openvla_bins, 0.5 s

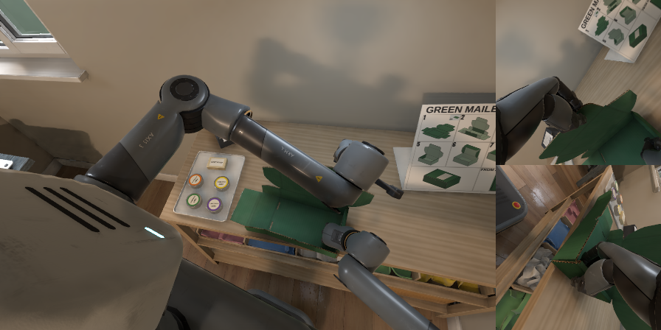R 295 235 807, 54 21 82, -80 -19 57, 4, tips 19 41 122, 25 61 123, 6 62 124, -14 43 57. L 251 17 677, -9 47 88, -45 77 -46, 0, tips 17 -36 124, 24 -53 125, 6 -51 125, -14 -43 56. Base. Camera 1649, -15 -56 -82

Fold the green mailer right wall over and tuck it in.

128 126 125 128 128 128 0 128 128 128 128 128 128 128 128 128 128 128 128 118 106 103 127 129 127 70 128 139 128 129 114 128 128 114 128 128 130 133 128 128 128
